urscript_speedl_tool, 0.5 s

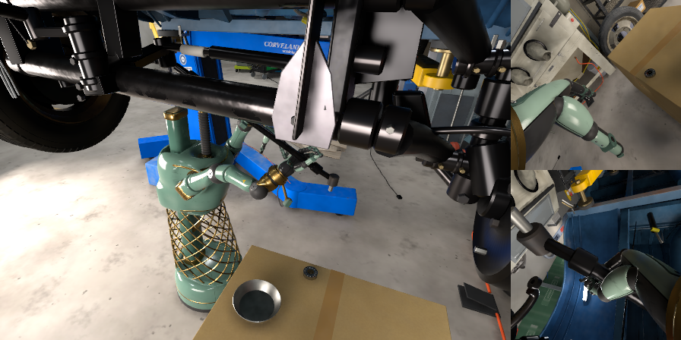R 174 340 703, 69 -53 -50, 34 -38 86, 0, tips 12 39 101, 18 38 104, 4 35 102. L 72 482 1001, 0 100 0, -92 0 40, 81, tips 13 10 103, 18 -89 104, 3 -89 105. Camera 1462, 0 48 87, 100 -1 0

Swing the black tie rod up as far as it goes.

speedl(in_tool([-0.007, 0.007, 0.017, 0.00, -0.04, 0.02]), a=5) # right
rq_move(255) # right
set_thumb([0.000, 0.000, 0.000]) # right
set_index([0.000, 0.000, 0.000]) # right
set_middle([0.000, 0.000, 0.000]) # right
speedl(in_tool([0.001, 0.000, 0.000, 0.00, 0.00, 0.00]), a=5) # left
rq_move(0) # left
set_thumb([0.000, 0.000, 0.000]) # left
set_index([0.000, 0.000, 0.000]) # left
set_middle([0.000, 0.000, 0.000]) # left
